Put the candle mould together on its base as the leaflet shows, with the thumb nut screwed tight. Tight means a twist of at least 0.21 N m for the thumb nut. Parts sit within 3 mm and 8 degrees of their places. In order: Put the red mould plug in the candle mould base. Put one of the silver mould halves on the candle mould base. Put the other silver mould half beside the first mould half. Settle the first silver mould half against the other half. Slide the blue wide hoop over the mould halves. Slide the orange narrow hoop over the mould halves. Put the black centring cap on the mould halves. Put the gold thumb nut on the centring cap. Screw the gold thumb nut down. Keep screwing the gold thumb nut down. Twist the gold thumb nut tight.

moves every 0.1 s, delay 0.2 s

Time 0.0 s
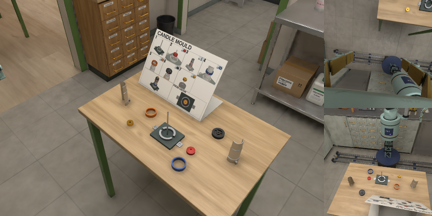C544 R362624423500600501572501430176e361474326

hold
R506502499
R515504498
R528507497
R539510497
R546512496
R548512497
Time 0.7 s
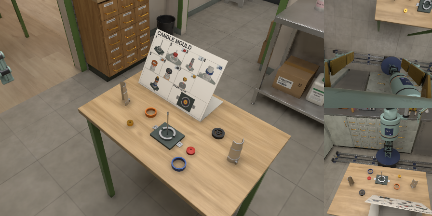C544 R370626423499600501572501430176e363474326

R547512497
R548513497
R548513497
R548513497
R547513497
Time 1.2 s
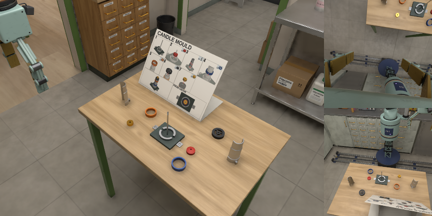C544 R393632421498600501572502430176e374476330

R547512497
R547512497
R547512497
R547513496
R547512496
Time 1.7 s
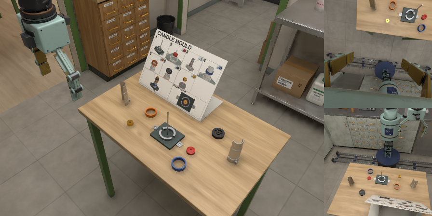C544 R420639419497600501572503431176e386480335

R547512496
R547512497
R547512497
R548511497
R549512497
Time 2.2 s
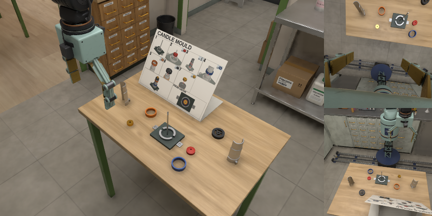C544 R446646417497600501572502430176e400485340

R549512497
R548512497
R548512497
R548512497
R548512497
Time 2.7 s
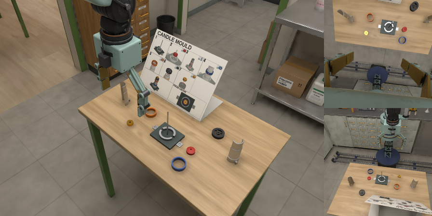C544 R471652415497600501572502430176e415492344

R541511497
R531509498
R519505499
hold
hold
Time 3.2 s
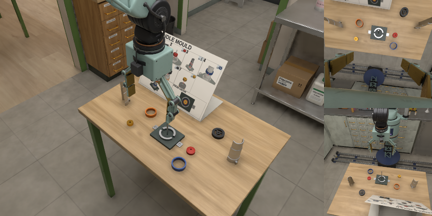C544 R492658414498600501572502430176e430500346

R499500501
hold
hold
R506504500500500500487
R513509500500500500473
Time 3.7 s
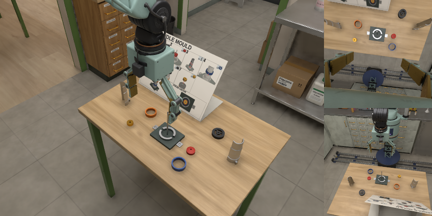C544 R493658414499600501572501430176e430501346

R522516500
R527519500500500500470
R530520500
R530520500501500499485
R529519501
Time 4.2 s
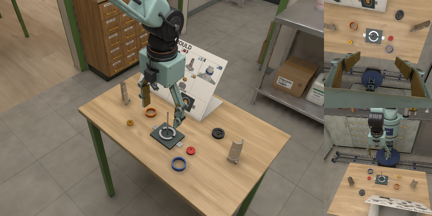C544 R503665414499600500572501430136e437506349

R530519501501500498482
R530521501
R529521501500500498482
R528521500
R525522500501500499482
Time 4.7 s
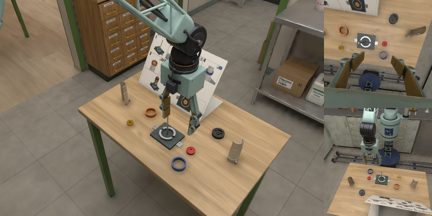C544 R518676414498600501572502431106e449517352

R518527502
R513533504501500498482
R510536504
R509535502500500498483
R507529502
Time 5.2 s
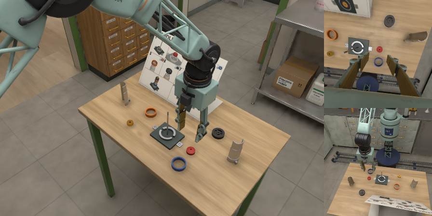C544 R529690416499600501572502431069e460530356

R505521503
R502509501
hold
hold
hold
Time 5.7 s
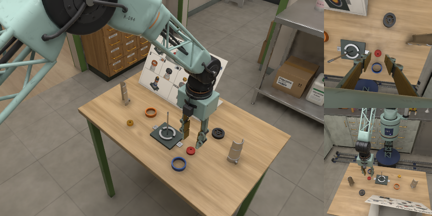C544 R532701416499600500572501431056e465539360

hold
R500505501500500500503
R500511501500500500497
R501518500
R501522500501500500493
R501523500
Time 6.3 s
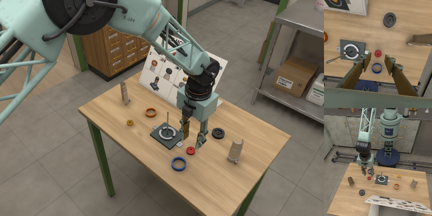C544 R532704417500600501572501431059e465540361

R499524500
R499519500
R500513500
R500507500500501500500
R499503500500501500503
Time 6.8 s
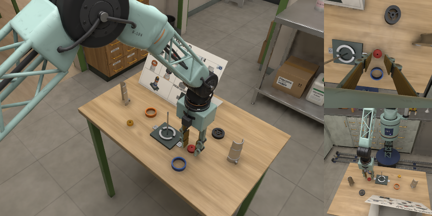C544 R532715417499600501572501431052e469547363

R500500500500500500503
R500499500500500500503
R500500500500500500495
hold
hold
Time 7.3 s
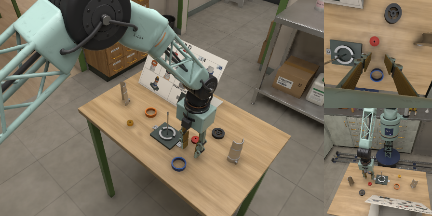C544 R532717417499600501571501430055e469548363

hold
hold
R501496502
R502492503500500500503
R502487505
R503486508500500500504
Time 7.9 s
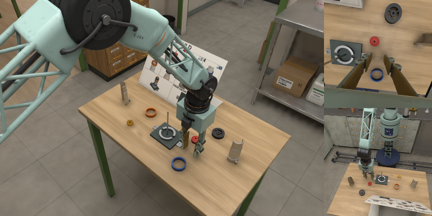C544 R532717417499600501571501430050e469548363

R505490512
R507497515
R509501517
R509500518
R508499518
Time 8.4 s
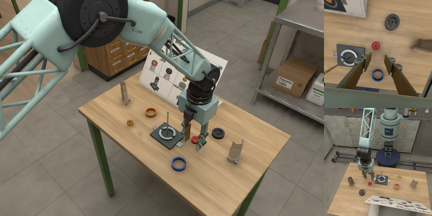C544 R534711422499600501571501430054e468548365

R507501517
R505508512
R503513507
R501514503
R500511501
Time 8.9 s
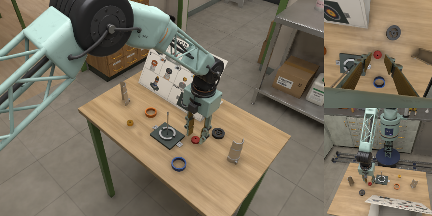C544 R538712430499600500571501430054e469556369

R500505500
hold
hold
R500500500500500500478
hold
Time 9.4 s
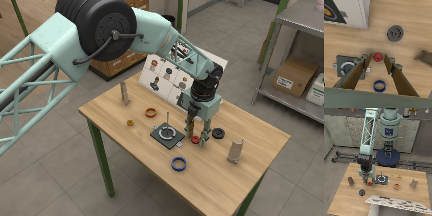C544 R538717431499600501571501430054e470559370

hold
hold
hold
hold
hold
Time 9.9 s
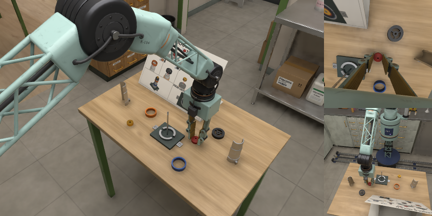C544 R538717431499600501571501430036e470559370

R500500500500500500494
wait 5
R499492500
R498484500
R497472500
R496467501
R494464501
R491464501
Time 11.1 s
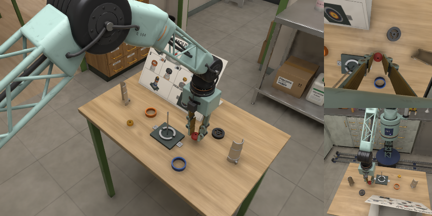C544 R537709431500600502571501430036e468554369

R489465500
R487463500
R487463501
R486465501
R484467502
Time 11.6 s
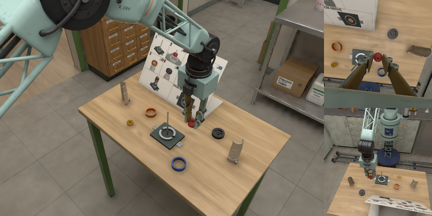C544 R532689432500600502571501430036e461540365

R481471503
R474483506
R467494509
R463499512
R464499511
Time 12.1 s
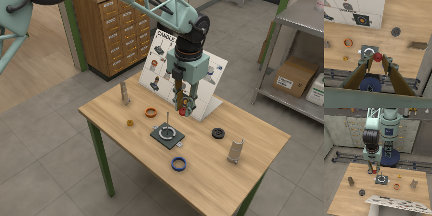C544 R521675433500600502571501430036e452528363

R475503507
R488507504
R497507502
R499502501
hold
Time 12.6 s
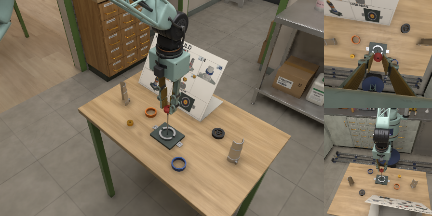C544 R508677438500600501571500430036e444524366

hold
R500501500
R501503500
R501505501
R500506501
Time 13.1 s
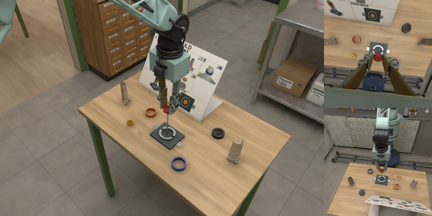C544 R508677438499600501571501430036e444525366

R500506500
R500506499
R500507500
R500507500
R500505500
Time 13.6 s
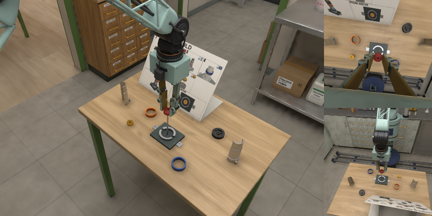C544 R508681438499600501571501430036e445526367

R500505500
R500505500
R500505500
R500505500
R500506501
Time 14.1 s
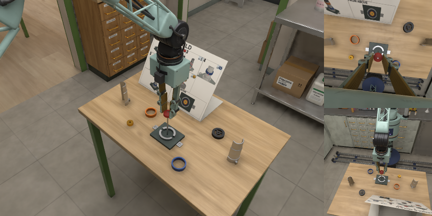C544 R508683438499600501571501430036e446528368

R500506501
R500506501
R500506501
R500506501
R500506501
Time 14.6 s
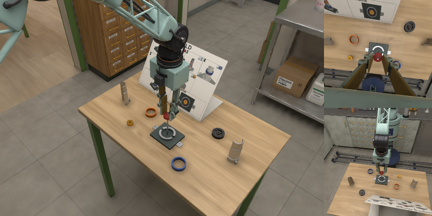C544 R508687438499600501571501430036e447529369

R500507500
R500507500
R500507500
R500506500
R501506500
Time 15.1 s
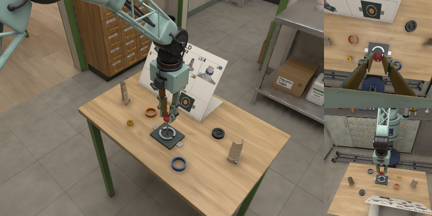C544 R508690438499600501571501430036e447531370

R501506500
R500506500
R500506500
R500506500
R501506500
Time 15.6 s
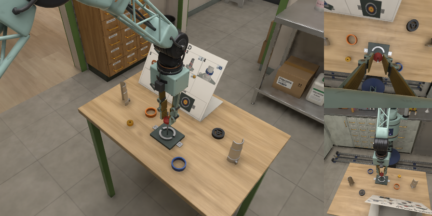C544 R508693438499600501571501430036e448533370

R500506501
R500506501
R500506500
R500507500
R500507500
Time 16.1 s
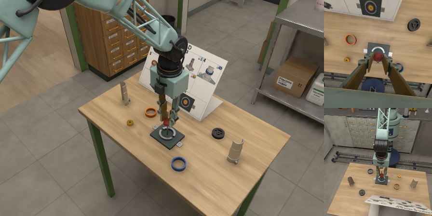C544 R508696438499600501571501430036e449534371

R500506500
R500505500
R500506500
R500506500
R500506500
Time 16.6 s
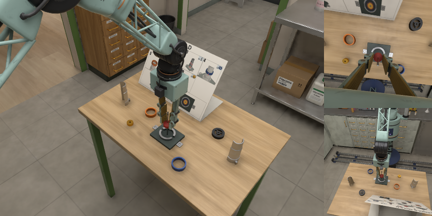C544 R508699438499600501571501430036e450536372

R500505500
R500506501
R500506501
R500506501
R500506501
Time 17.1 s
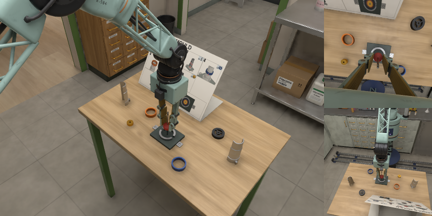C544 R508703438499600501571501430036e451538373

R500507501
R500507501
R500507501
R500506501
R500506501
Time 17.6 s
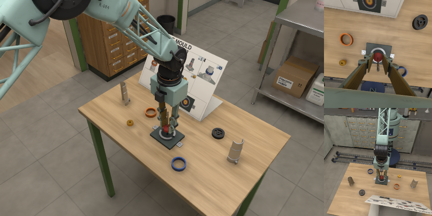C544 R508706438499600500571501430036e452540374

R500506501
R500506501
R500506501
R500506501
R500506501
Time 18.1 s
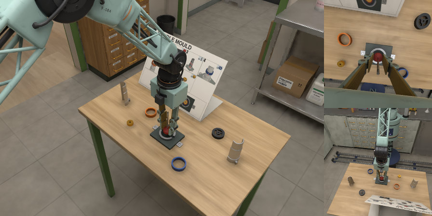C544 R508709438499600500571501430036e452542375

R500506501
R500506501
R500505501
hold
hold
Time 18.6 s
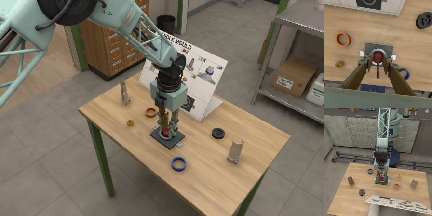C544 R508712438499600501571501430036e453544376

hold
R500500500
hold
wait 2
R500500500499500500520
hold
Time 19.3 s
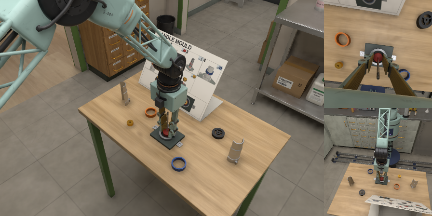C544 R508712438499600501571501430036e453544376

R500500500500500500500
hold
hold
hold
R500490501501500500500
R501479501
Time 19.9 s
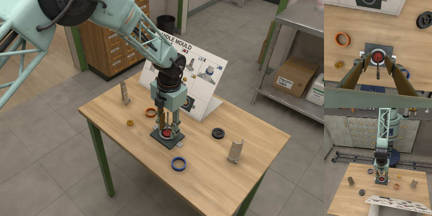C544 R508712438499600500571501430056e453544376

R500466500
R500460500
R500456500
R501455501
R500457500
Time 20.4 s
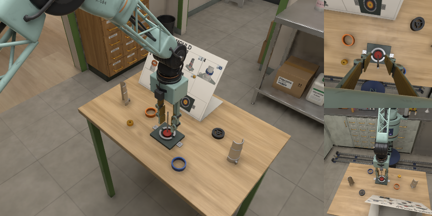C544 R508700438500600502571501430056e450536372

R498457501499500501505
R489462510499502501500
R480472521499504501500
R473484528499506500500
R472493530499507500500
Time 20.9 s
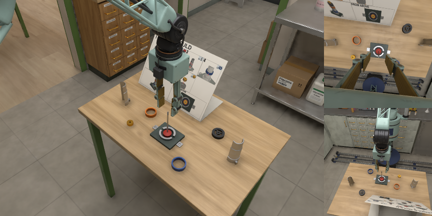C544 R506677439500600502571502429061e443524366

R470500532500507500500
R470503533500507501503
R469503532500507501500
R469504533501507501506
R469504533501507500500
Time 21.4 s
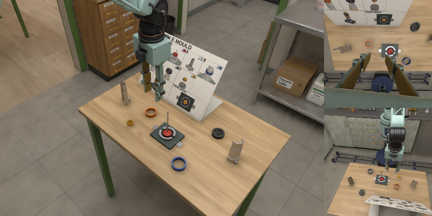C544 R491673455500600501561501421061e434525375

R469503532501507500500
R469503533501507500500
R469503532501508501503
R470503533501508501500
R471504533501507501500
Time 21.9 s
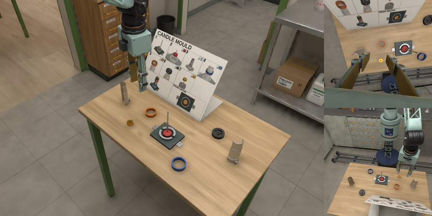C544 R474674473500600501550500413067e424530385

R472509530501505500500
R475516527501503500500
R481519520
R488515514
R494508506
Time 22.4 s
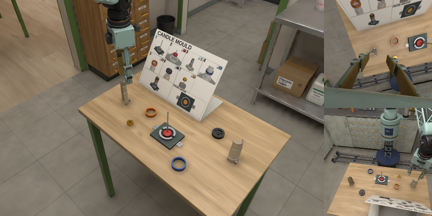C544 R459678489500600500540500408070e416538395

hold
hold
hold
R500505500501500500496
R500509499501500500493
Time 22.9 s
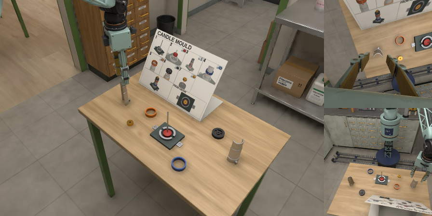C544 R456682493500600501540501408070e415541398

R499515499
R499518499500500501496
R499519499
R500519498500500500496
R499515499
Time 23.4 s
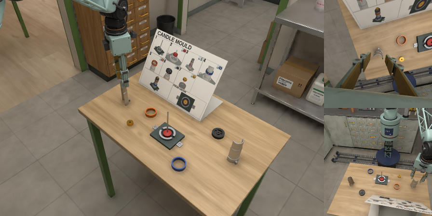C544 R455688493500600502540502408060e416543399

R499510500
R499505500
hold
hold
hold
